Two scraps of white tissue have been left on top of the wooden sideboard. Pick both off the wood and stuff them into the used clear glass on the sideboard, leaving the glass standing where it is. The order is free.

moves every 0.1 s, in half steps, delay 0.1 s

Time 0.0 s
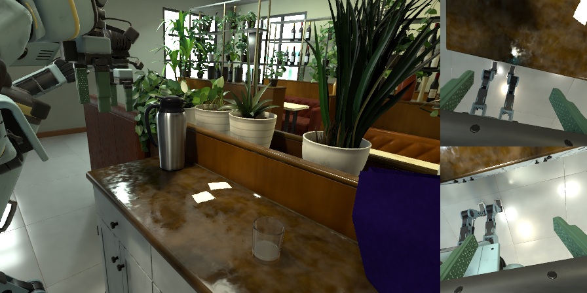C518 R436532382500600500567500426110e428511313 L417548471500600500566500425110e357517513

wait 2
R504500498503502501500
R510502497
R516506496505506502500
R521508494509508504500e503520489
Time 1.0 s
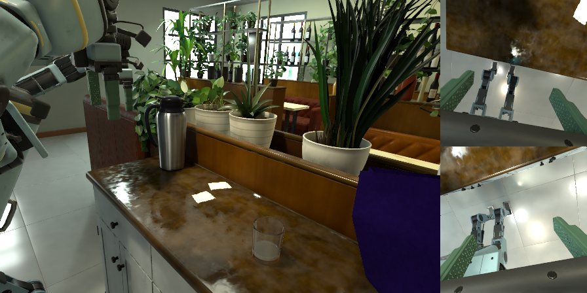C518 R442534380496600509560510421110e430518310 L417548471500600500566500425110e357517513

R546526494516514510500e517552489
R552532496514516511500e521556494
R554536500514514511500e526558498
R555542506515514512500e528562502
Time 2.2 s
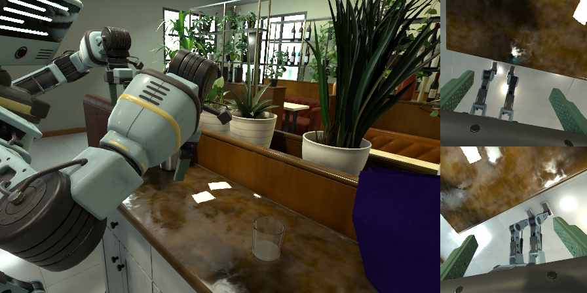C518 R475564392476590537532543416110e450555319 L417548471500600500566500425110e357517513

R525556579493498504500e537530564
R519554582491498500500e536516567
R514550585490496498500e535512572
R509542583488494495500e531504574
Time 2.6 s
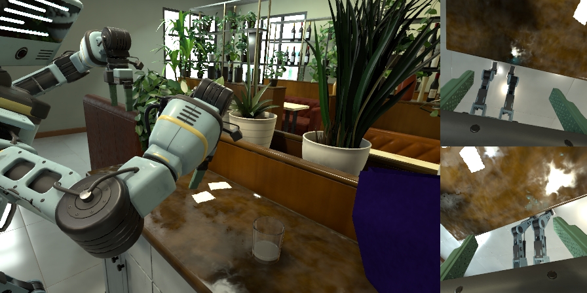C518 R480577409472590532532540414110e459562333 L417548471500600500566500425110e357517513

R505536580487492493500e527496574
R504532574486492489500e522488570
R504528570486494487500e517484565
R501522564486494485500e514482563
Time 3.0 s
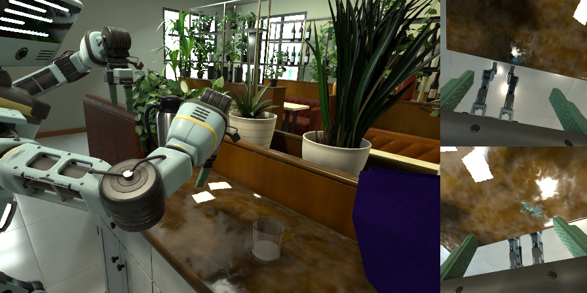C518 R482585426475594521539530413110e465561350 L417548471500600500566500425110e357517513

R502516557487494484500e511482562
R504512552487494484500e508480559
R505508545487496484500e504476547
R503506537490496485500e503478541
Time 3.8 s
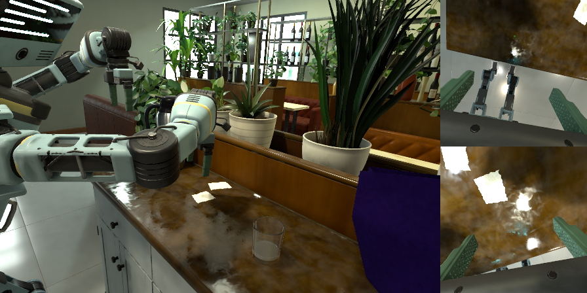C518 R484590446496600503549505413110e468553372 L417548471500600500566500425110e357517513

R502500508
R499498503499500498500
R500500500
hold
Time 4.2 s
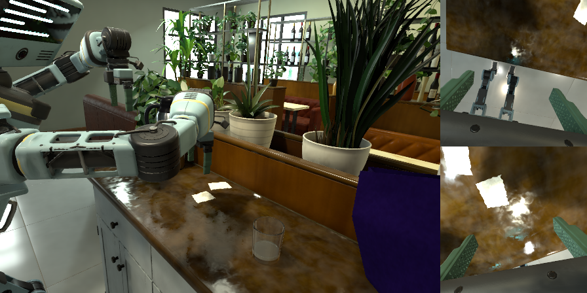C518 R484590448500600500550501413110e468551374 L417548471500600500566500425110e357517513

hold
hold
R503516510500500500460
R506536524499502498460
R511558544497502499460
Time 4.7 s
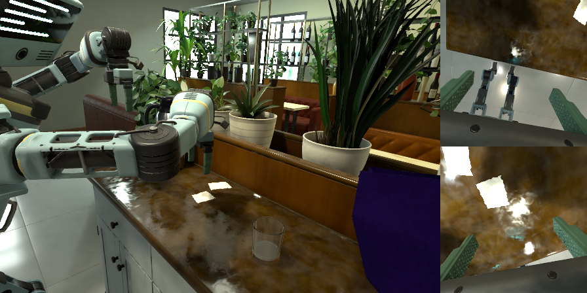C518 R485591449500600501550501413103e468552375 L417548471500600500566500425110e357517513

R515574555500504500460
R512584550500504500465
R508584534
R506566517
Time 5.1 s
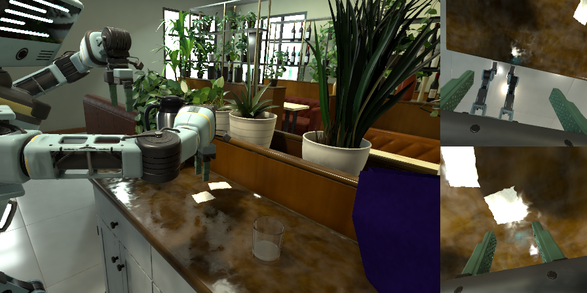C518 R487606459500600499548500412046e467558385 L417548471500600500566500425110e357517513

R503544505502502499500
R501522502
hold
hold
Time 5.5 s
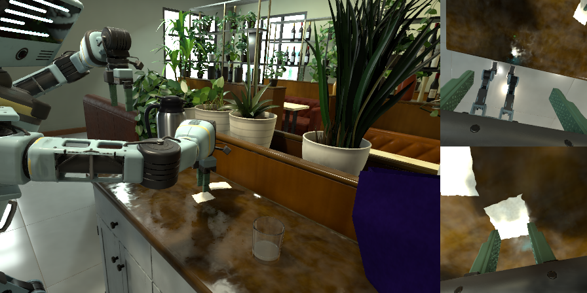C518 R488617461500600500547500412039e466563387 L417548471500600500566500425110e357517513

hold
R501510502
R503526505
R502536508
R503532505
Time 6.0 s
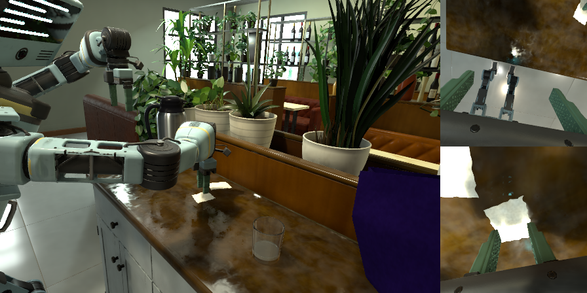C518 R488619462500600500547500412039e466564388 L417548471500600500566500425110e357517513

R502524504
R501518502
R501514502
R500510500
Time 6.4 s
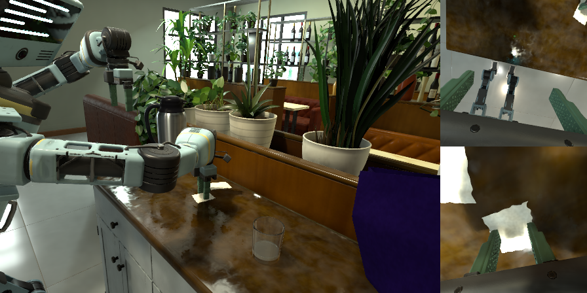C518 R488625463500600500547500412039e465566389 L417548471500600500566500425110e357517513

R500506500500500500460
hold
hold
hold
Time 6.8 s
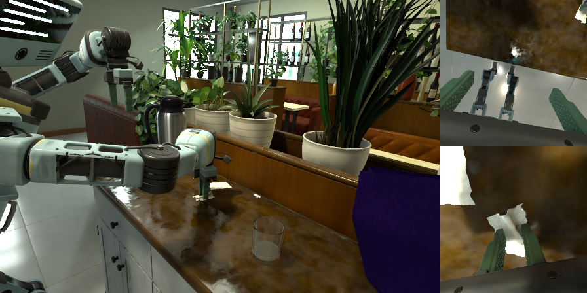C518 R488626463500600500547500412017e465567389 L417548471500600500566500425110e357517513

hold
hold
R500504500
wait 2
R502482495
R508464485
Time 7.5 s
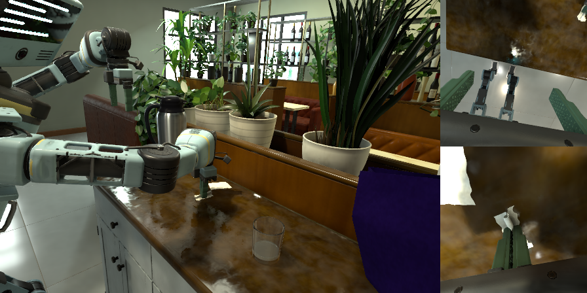C518 R488626463500600500547500412002e465567389 L417548471500600500566500425110e357517513

R520446465500504500500
R532440443498508501500
R541440430501510502500
R544448424501510502500
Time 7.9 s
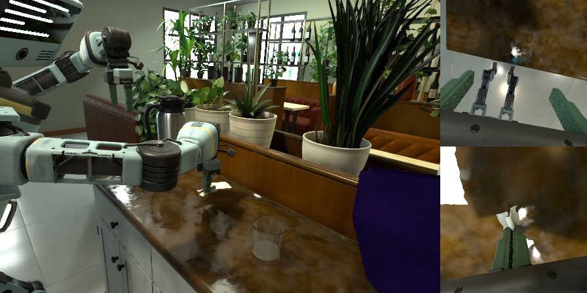C518 R493616456500600500544500410002e467562383 L417548471500600500566500425110e357517513

R549456419500510500500
R548460417498508501500
R549464416498508501500
R549468416500508500500
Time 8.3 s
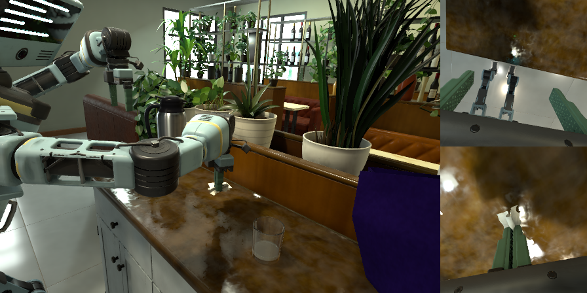C518 R503605438500600500538500408002e468558370 L417548471500600500566500425110e357517513

R550472414500508500500
R552474413500508500500
R552478413500508500500
R550482414500508500500
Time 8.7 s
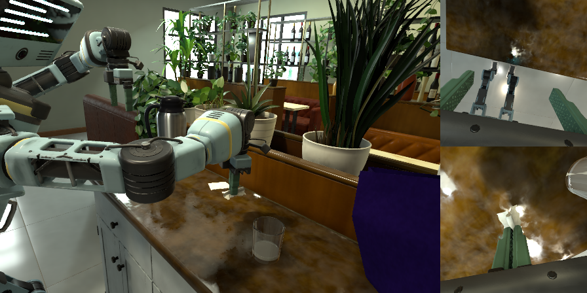C518 R514599420499600500532500405002e467555359 L417548471500600500566500425110e357517513

R552486413500508500500
R552490413500510500500
R548496417499510498500
R543500426499508498500
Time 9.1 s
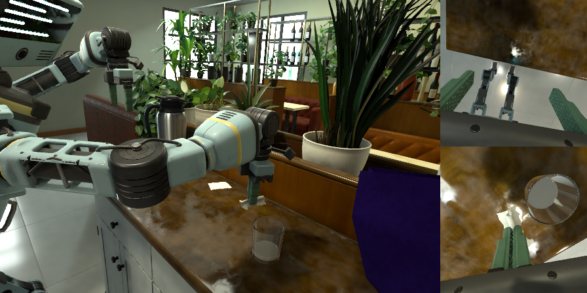C518 R525596400499600501526501403002e466553353 L417548471500600500566500425110e357517513

R534504442498506501500
R522504464498504501500
R510502484
hold
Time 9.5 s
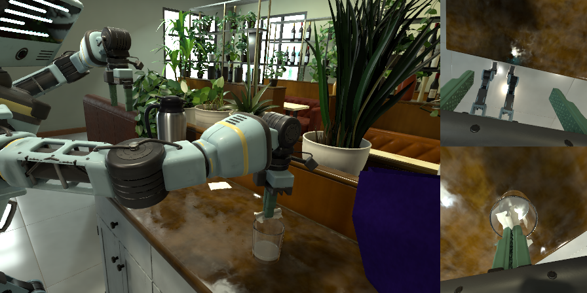C518 R533596388499600500522500402002e466553352 L417548471500600500566500425110e357517513

hold
hold
R502516504502502499500
R504534507
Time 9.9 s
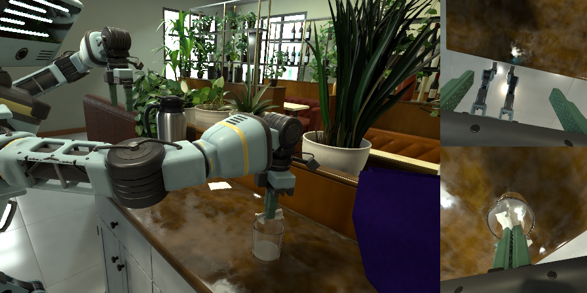C518 R533596387499600499522500402002e466553352 L417548471500600500566500425110e357517513

R503550505501502497500
R502560504
R500564500
R500562500
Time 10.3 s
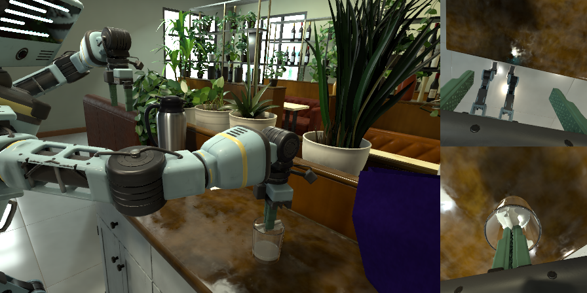C518 R533606388501600500520500402002e466557351 L417548471500600500566500425110e357517513

R500550500
R501536502500500500518
R501520502
R500508500
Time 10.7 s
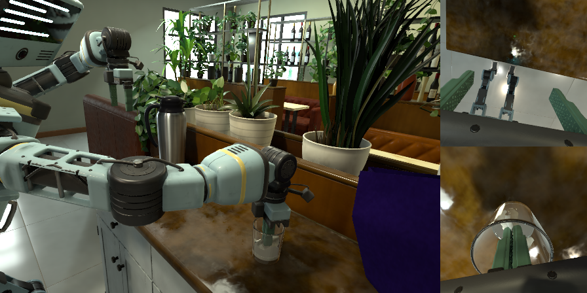C518 R533617388500600500520500402007e465561351 L417548471500600500566500425110e357517513

hold
hold
R500500500
hold
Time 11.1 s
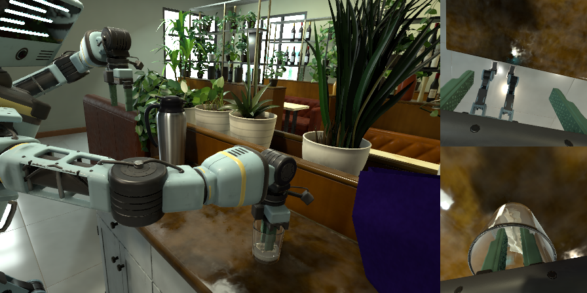C518 R533618388500600500520500402020e465561351 L417548471500600500566500425110e357517513

hold
R500480500
R500456500
R500432500e502468499
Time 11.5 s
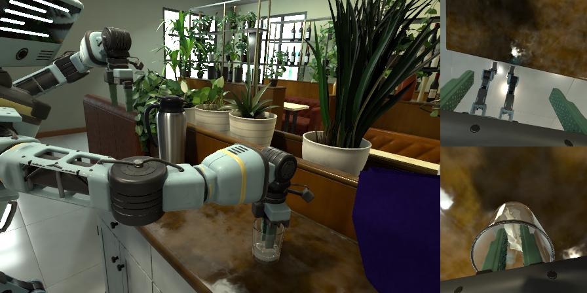C518 R533615388500600500520500402020e465561351 L417548471500600500566500425110e357517513

R496420505500500500507
R488426533500498500500
R479444565501496497518
R474468590500496496500
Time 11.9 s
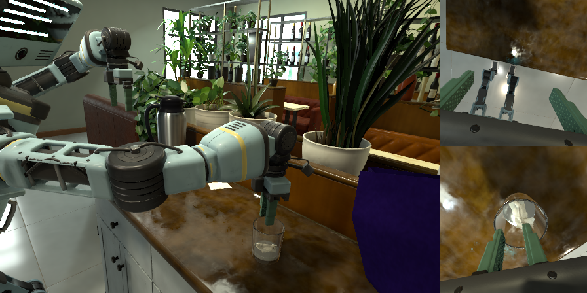C518 R532600393501600501521501402033e466554352 L417548471500600500566500425110e357517513

R470488600500496496500
R468500604502496495500
R466504605502496495500
R466508605503496496500
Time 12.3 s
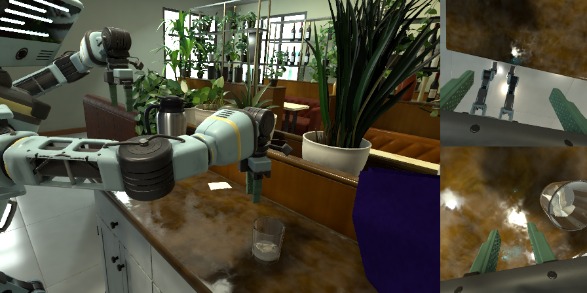C518 R525597415505600502524500403040e467553359 L417548471500600500566500425110e357517513

R467512607501496497500
R469516603500496496500
R468518604502496495500
R468520604503496496500
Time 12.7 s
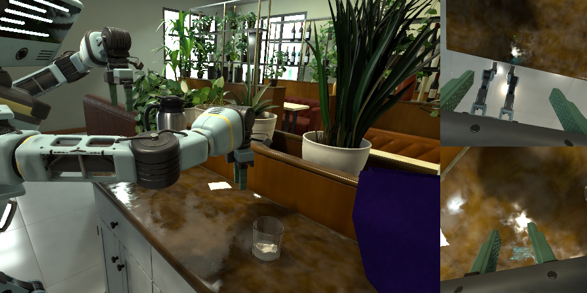C518 R518600438508600502527500404040e468555373 L417548471500600500566500425110e357517513

R468522604503496496500
R467524602502496495500
R469528601500496496500
R469532601502496495500
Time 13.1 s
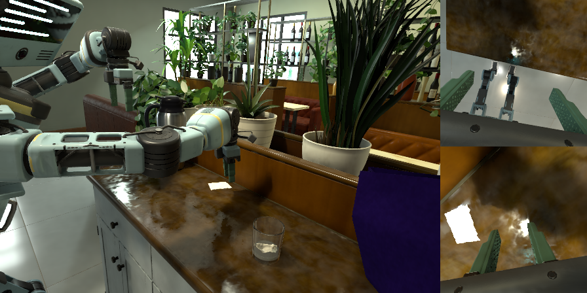C518 R511605460511599504530500405040e466556390 L417548471500600500566500425110e357517513

R468536600502494495500
R471542589502494495500
R476544577502496495500
R484542553502498495500
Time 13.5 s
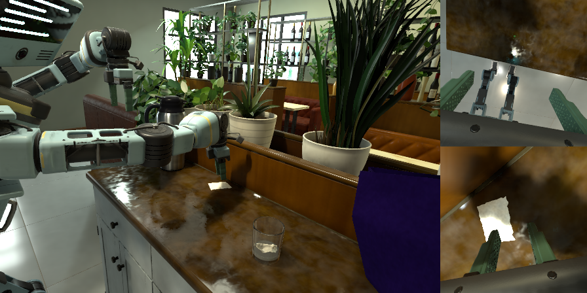C518 R504613481514599505534500406040e458559409 L417548471500600500566500425110e357517513

R492534529
R498520510
hold
hold
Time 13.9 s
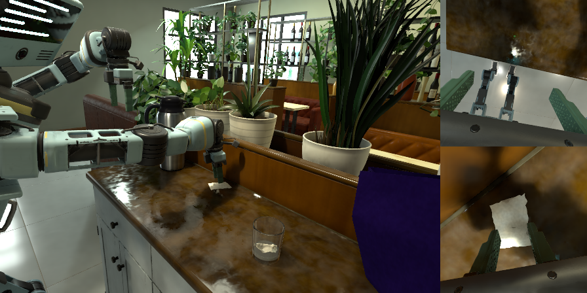C518 R503619487516599506534500406040e453562418 L417548471500600500566500425110e357517513

R500500500
R500502500
R501512502
R500522504
R500526504
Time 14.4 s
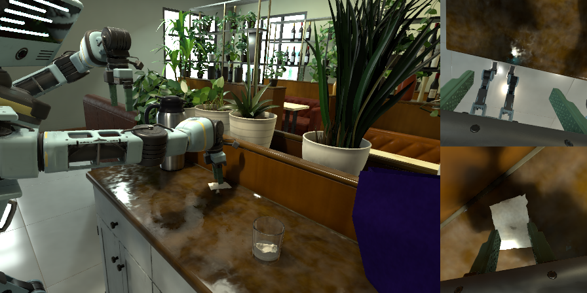C518 R503621487516598506534500406040e452562418 L417548471500600500566500425110e357517513

R501522502
R501516502
R501510502
R500508500
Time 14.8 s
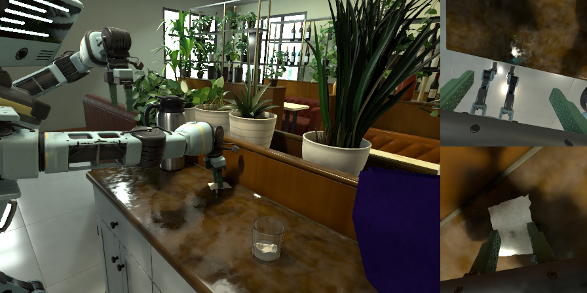C518 R503625488516598506534500406040e451564421 L417548471500600500566500425110e357517513

R500508500500500500490
R500508500501500502490
R500508500501500502490
R500506500500500500490
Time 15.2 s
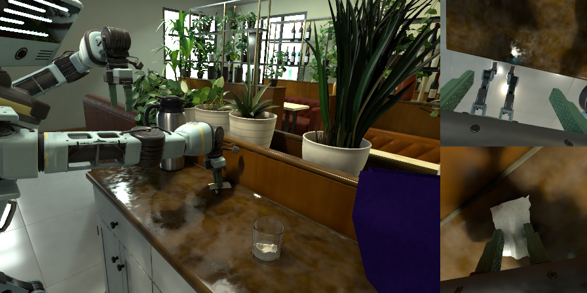C518 R503625487516598506534500406030e450564421 L417548471500600500566500425110e357517513

R500506500500500500490
R498504501500500500490
R498504501500500500491
R500504500500500500495
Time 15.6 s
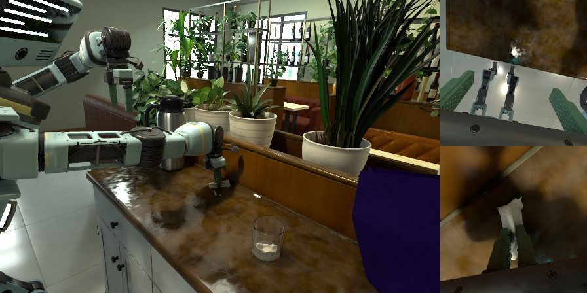C518 R503625488517598506534500406009e450564421 L417548471500600500566500425110e357517513

hold
hold
R500484491
R503464479
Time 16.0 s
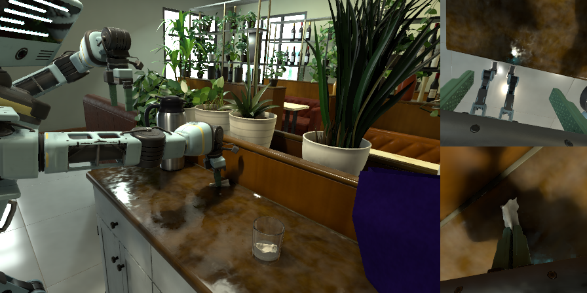C518 R503625488516598506534500406002e450564421 L417548471500600500566500425110e357517513

R512446453499502503500
R516442429499504507500
R523446414499504507500
R527452408498504505500
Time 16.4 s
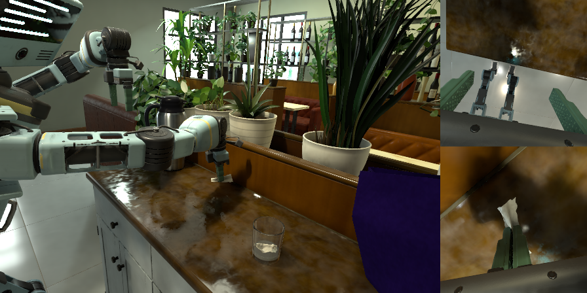C518 R505614476514599505533500405002e459561408 L417548471500600500566500425110e357517513

R528458405498504505500
R530462404498504505500
R531464403499504507500
R533468402498504505500
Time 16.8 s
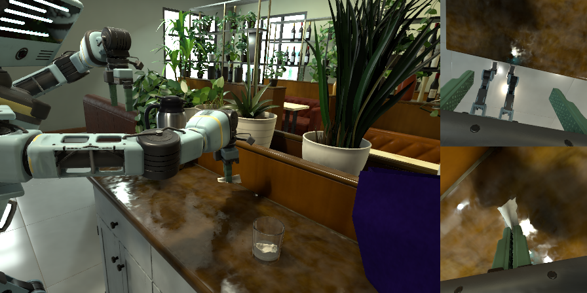C518 R511605455511599504530501405002e466557389 L417548471500600500566500425110e357517513

R532472400498504505500
R531474401498504505500
R533476402498504505500
R533480402
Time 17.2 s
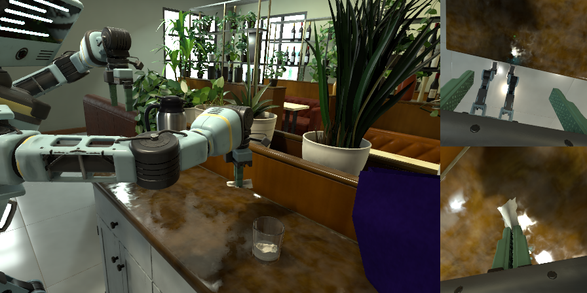C518 R518599433507600503527501404002e468555373 L417548471500600500566500425110e357517513

R534482400498502505500
R531486399498504505500
R532490400498504505500
R532492400498504505500
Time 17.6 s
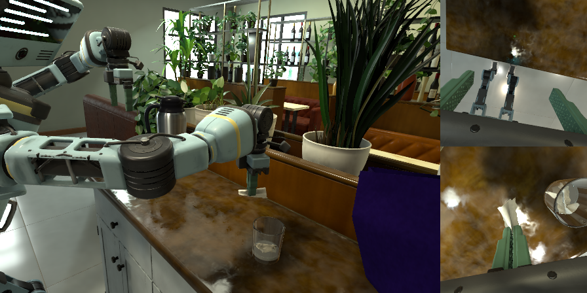C518 R526595411503600502524501403002e467553361 L417548471500600500566500425110e357517513

R531496406497504504500
R526502415497504504500
R521504435
R514504457499502503500
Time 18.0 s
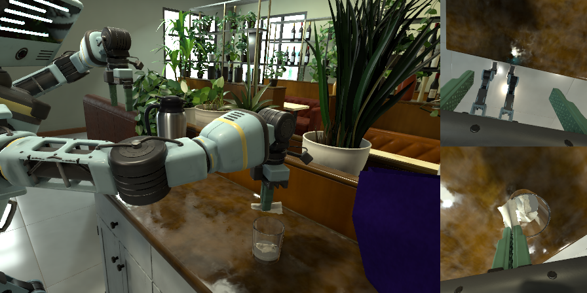C518 R532595392500600500522500402002e466552354 L417548471500600500566500425110e357517513

R506502481
hold
R500500500
hold
R500504500
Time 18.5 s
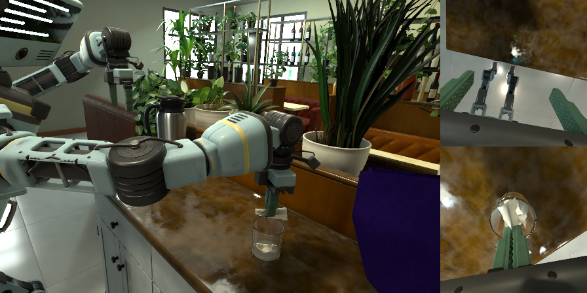C518 R533595388499600500521500402002e466552353 L417548471500600500566500425110e357517513

R501516502499500498500
R501532502
R501548502
R502560499
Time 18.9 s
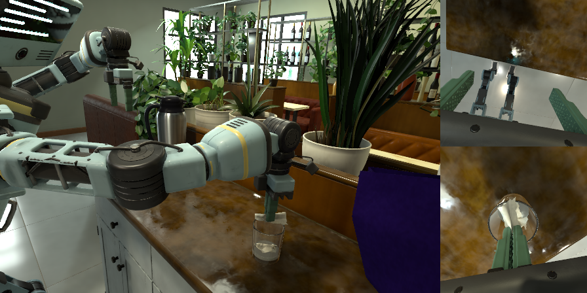C518 R533600388500600500521500402002e466554352 L417548471500600500566500425110e357517513

R502564499
R500562500502502499500
R500548500
R500534500499500498518
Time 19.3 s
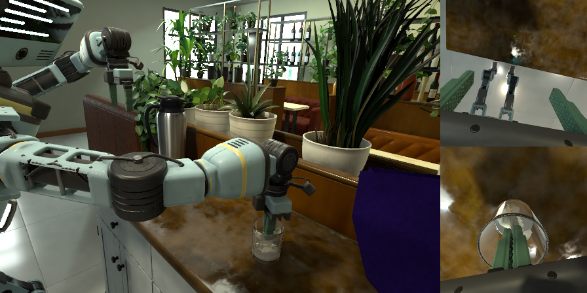C518 R533613388500600500520500402002e466559351 L417548471500600500566500425110e357517513

R500518500
R500508500500500500500
R500504500
hold
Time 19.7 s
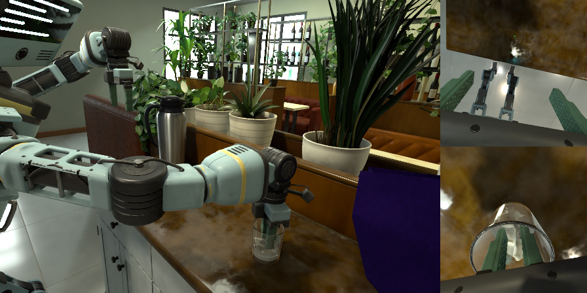C518 R533617388500600500521500402020e465561351 L417548471500600500566500425110e357517513

R500500500
hold
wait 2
R500478500
R500452500
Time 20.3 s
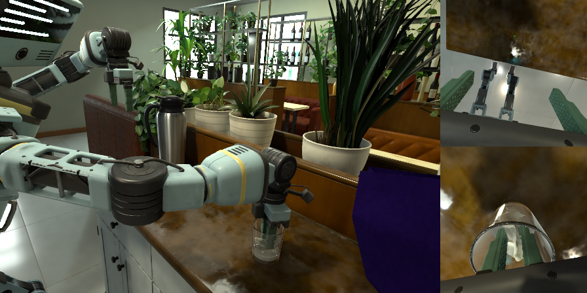C518 R533617388500600500521500402020e465561351 L417548471500600500566500425110e357517513

R498428501
R496414500500500500540
R486402498500500500540
R472396494500500500540
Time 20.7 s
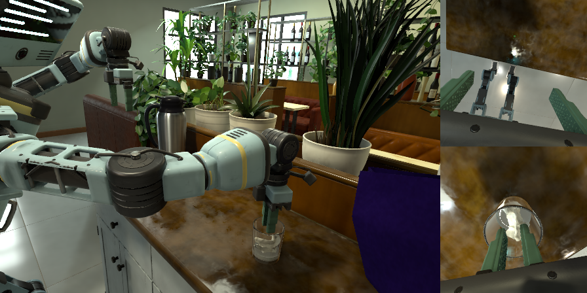C518 R533603388501600500521500402021e466556351 L417548471500600500566500425110e357517513

R460402491500498500540
R452416489499500503540
R458438492499500503540
R470462495500500500532
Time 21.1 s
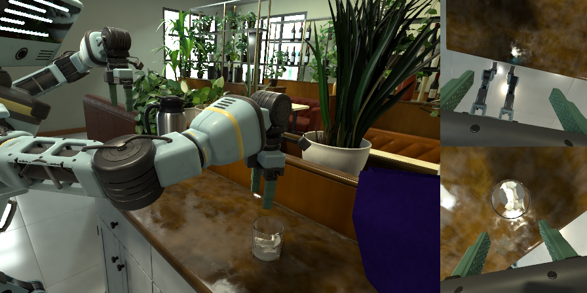C518 R525582387501600500521500402078e464549345 L417548471500600500566500425110e357517513

R485482497
hold
hold
hold
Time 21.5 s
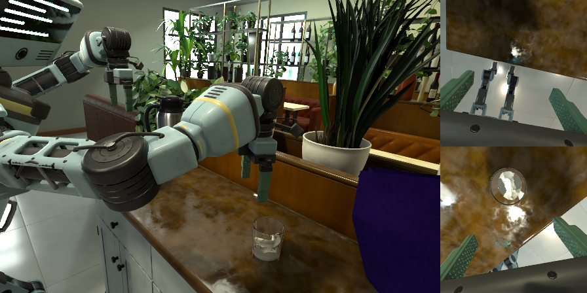C518 R521576386501600500521500402110e463548342 L417548471500600500566500425110e357517513

hold
hold
hold
hold
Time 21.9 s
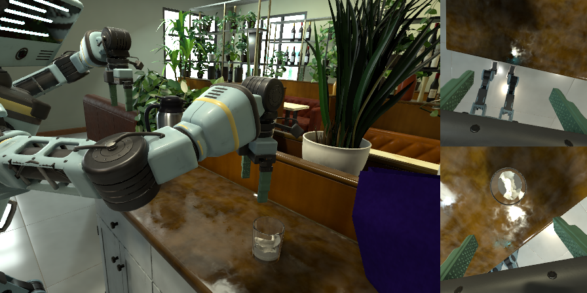C518 R521577386501600500521500402110e463548342 L417548471500600500566500425110e357517513

hold
hold
hold
hold
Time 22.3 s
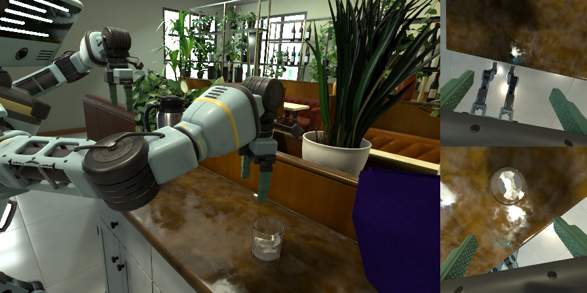C518 R521577386501600500521500402110e463548342 L417548471500600500566500425110e357517513

done
